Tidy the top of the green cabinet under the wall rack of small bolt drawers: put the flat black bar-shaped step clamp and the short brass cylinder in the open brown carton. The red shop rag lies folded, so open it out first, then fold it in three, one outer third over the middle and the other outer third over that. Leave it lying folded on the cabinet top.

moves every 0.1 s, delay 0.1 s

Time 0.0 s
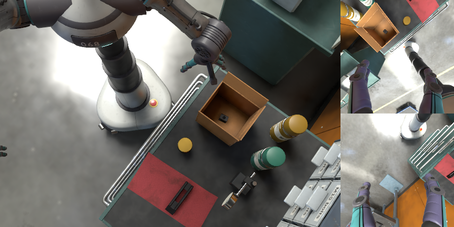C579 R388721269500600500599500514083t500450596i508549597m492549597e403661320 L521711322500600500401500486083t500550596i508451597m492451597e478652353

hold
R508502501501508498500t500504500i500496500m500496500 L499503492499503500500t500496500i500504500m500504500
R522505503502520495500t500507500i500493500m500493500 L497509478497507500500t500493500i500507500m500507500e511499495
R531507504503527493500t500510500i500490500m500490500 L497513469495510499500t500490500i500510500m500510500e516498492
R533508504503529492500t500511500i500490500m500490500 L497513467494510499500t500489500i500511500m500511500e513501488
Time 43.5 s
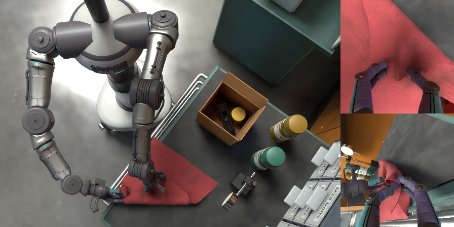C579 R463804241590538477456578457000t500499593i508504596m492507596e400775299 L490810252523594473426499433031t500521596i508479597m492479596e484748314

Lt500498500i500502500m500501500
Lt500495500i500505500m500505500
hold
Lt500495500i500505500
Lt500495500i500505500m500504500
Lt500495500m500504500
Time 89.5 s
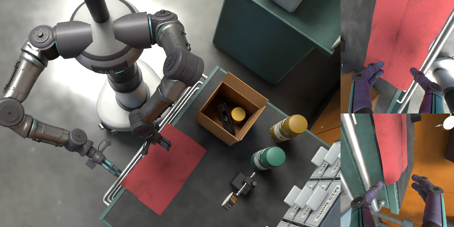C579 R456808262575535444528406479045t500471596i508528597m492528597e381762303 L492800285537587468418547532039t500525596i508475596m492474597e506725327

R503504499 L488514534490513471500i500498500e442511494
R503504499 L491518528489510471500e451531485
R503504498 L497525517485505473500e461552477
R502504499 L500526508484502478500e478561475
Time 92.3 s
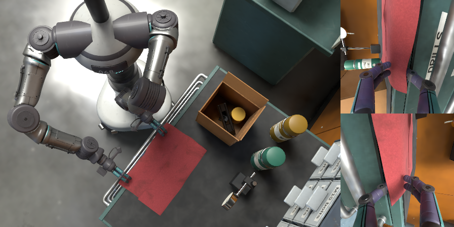C579 R464815257575534444527406480018t500486596i508514597m492514597e390770300 L494815297571534439474594522018t500514596i508485597m492485597e485750314

R499498501t500505500i500495500m500495500 Lt500495500i500505500m500505500
R499498501i500495500m500495500 L499498501t500495500i500505500m500506500
R499498501t500504500i500495500m500495500 L499498501t500495500i500505500m500506500
Rt500505500i500495500m500495500 Lt500495500i500505500m500506500
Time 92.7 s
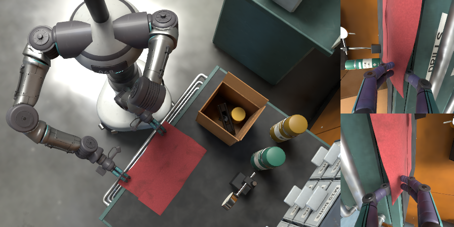C579 R463814257575534444527406480007t500491596i508509597m492509597e389769300 L494814297571534439474594522007t500509596i508491597m492491597e485749314

Ri500494500m500495500 Lt500495500i500505500m500506500
Rt500505500i500494500m500495500 Lt500495500i500505500m500506500
Rt500505500i500493500m500494500 Lt500494499i500506499m500507499
Rt500507499i500492499m500493499 Lt500493499i500507499m500508498
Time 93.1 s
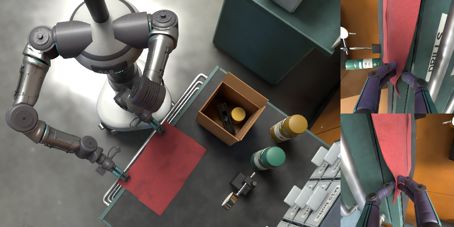C579 R463814257575534443527406480000t500493597i508505598m492505597e389769300 L493814297571534439474594522000t500506597i508495598m492495598e485749314

Rt500506499m500493499 Lt500497498i500508499
Rt500509496i500491496m500493497 Lt500491496i500507497m500509496
R500500500t500515492i500486493m500488494 Lt500486492i500511494m500513494
Rt500519490i500483491m500485492 Lt500482490i500513492m500515492
Rt500518490
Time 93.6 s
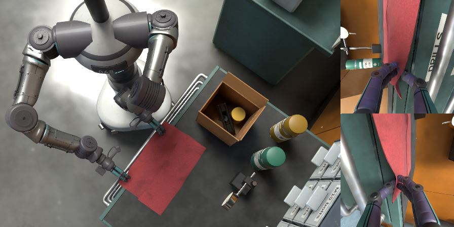C579 R463814257575534443527406480000t500494598i508505599m492504599e389768300 L493814297571534439474594522000t500506598i508496598m492497599e485749314

hold
hold
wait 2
R493489507506500508500 L493489505507499509500
R486478513513499517500 L487478510513499517500
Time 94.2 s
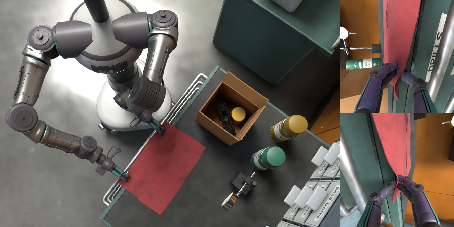C579 R463814257575536444528407478000t500494598i508504599m492503598e389768300 L493814297571536439473593524000t500505597i508496598m492497598e485749314

R486475512515500520500 L489475510514500519500
R491476507515500520500i500486493 L494476506514500519500
R501477498515500520500 L502478499515500519500
R510479490515501520500 L511481492515500519500
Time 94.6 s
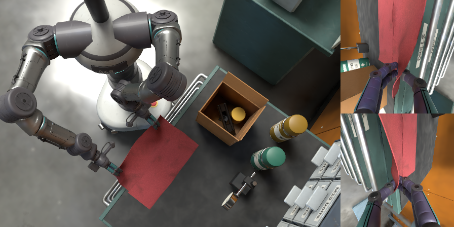C579 R458804261560567456554426460000t500495597i508502598m492503598e396740304 L489803301556567451448574542000t500505597i508496598m492497598e499734319

R519481485514501519500 L518483486513500519500
R524484482512500516500 L523485483511500516500
R527490481507500510500 L526491481507501510500
R528498481503500504500 L526498480503501504500
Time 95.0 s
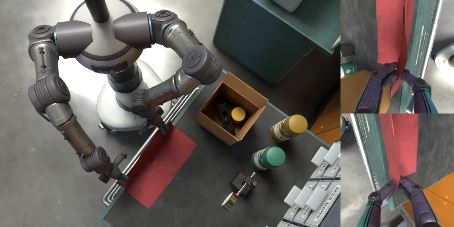C579 R466796255539587470570451448000t500495597i508502598m492503598e421732310 L497797295535587465431549554000t500505597i508496598m492497598e522730329

R526507482499500499500 L525507481501500501500
R523514482496500495500 L523514483
R519521484493500491500 L520520485
R515525488492500490500 L516523488
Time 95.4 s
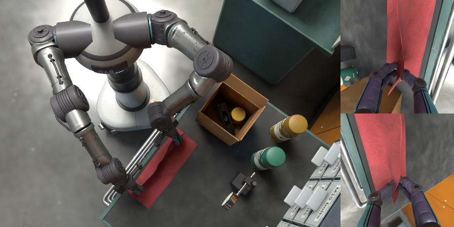C579 R477801247542585468568447449000t500495597i508502598m492503598e431747307 L508801286533588467431547555000t500505597i508496598m492497598e530734331

R508516493494500493500 L509515494
hold
hold
hold
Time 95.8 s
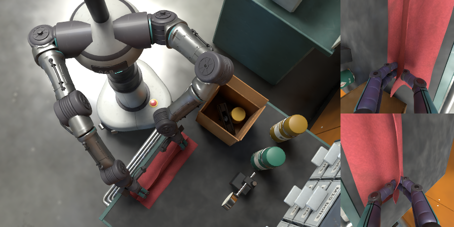C579 R480806244549579463563439453000t500495597i508502598m492503598e431755305 L511806284533588467431547555000t500505597i508496598m492497598e531738330

R500500500 L500500500
hold
hold
hold
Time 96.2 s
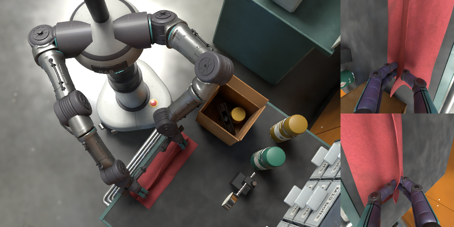C579 R480806244549579463563439453000t500495597i508502598m492503598e431755305 L511806284534588467431547555000t500505597i508496598m492497598e531738330

R501500500500500499500 L500499500i500513494
R502500499499500498500t500512494i500491495m500491495 L501499499t500488494i500509496m500509495
R501499499499500498500t500501497i500502497m500501497 L502499498500500499500t500499497i500499498m500499497
R501499499499500498500t500492498i500510498m500509498 Lt500508499i500492499m500491499
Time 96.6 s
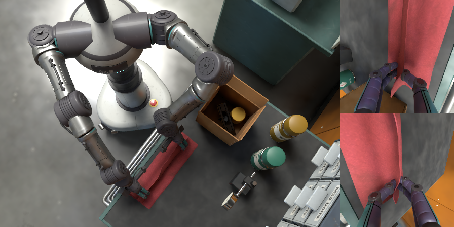C579 R481806244550578462562437453000t500495597i508503598m492504598e431756305 L511806284534588467431547555000t500505597i508496598m492497598e531738330

R502499499499500498500t500490499i500510499m500510499 L501500499t500510499i500491499m500490498
R502499499498500498500t500498500i500501500m500501500 L502500499t500502501i500499500m500499500
R503499498497500497500t500500501i500501500m500501500 L504499497t500501500i500499500m500499500
R504499496497500496500t500498500i500502500m500502500 L506498496499501500500t500502500i500498500m500498500
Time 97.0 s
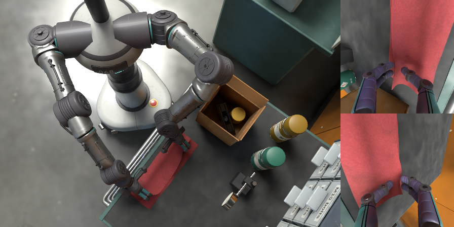C579 R482806243553575460560434455010t500489596i508510597m492510597e431756304 L512806283534588467431548555010t500511596i508490597m492490597e531738330

R505499495496500495500t500493500i500507500m500507500 L507498495t500507500i500493500m500493500
R505497497496500495500t500499500i500501500m500501500 L507496495500500499500t500501500i500499500m500499500
R500488501497500496500t500498500i500503500m500503500 L501487500499500498500t500502500i500497500m500497500
R495477504t500499500 L494478505498500498500t500501500e500491507
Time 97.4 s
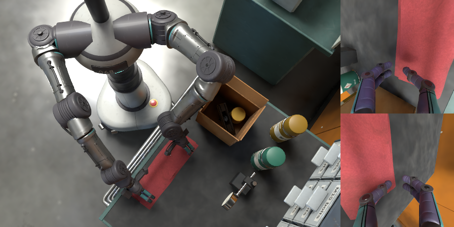C579 R484805242558569457555428458016t500486596i508513597m492513597e430758304 L515805281535587466432549555016t500514596i508487597m492487597e532738330

R491472507t500494500i500506500m500506500 L491473507498500498500t500505500i500495500m500495500
R491473508t500492500i500508500m500508500 L491474507498500497500t500508500i500492500m500492500
R494483505t500489500i500511500m500511500 L494484505t500510500i500489500m500489500
Rt500492500m500508500 L498494502t500508500
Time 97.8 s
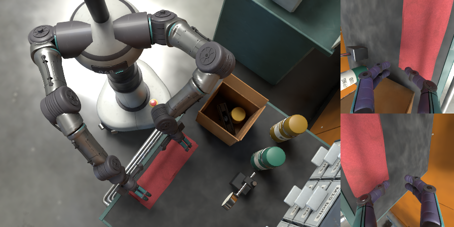C579 R481794244559568456554427459027t500480596i508518597m492519597e425745305 L511794284538585463434553553026t500519596i508482597m492482597e531733334

hold
L500500500
R497499502 L497499501
R486495508499500499500t500496500i500504500m500505500 L488494507498500497500t500504500i500496500m500496500
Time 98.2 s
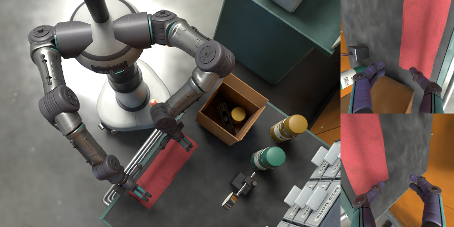C579 R480793244558568456555427459039t500474596i508525597m492525597e425744305 L511793284538585463434553553039t500525596i508475597m492475597e531732334

R474489514498500497500t500492500i500508500m500508500 L478489514495499494500t500508500i500493500m500493500
R469486519498500496500t500490500i500510500m500510500 L472488518494499493500t500510500i500490500m500490500
R468487520498500497500 L471487518494500492500
R469487519497500497500 L473487518495500492500
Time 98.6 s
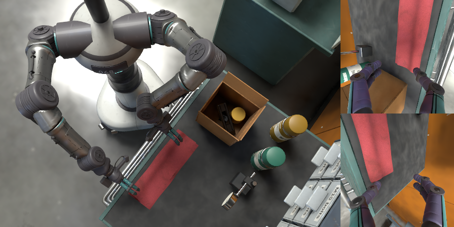C579 R469789251561565454551424461055t500466596i508533597m492533597e413735306 L502789290545578458439562549054t500533596i508468597m492468597e525728333

R469487519497500497500 L473488517495500493500
R469487519498499497500 L472488517494500493500
R471488518498499497500 L474488517495500493500
R482493511 L485493511497500496500
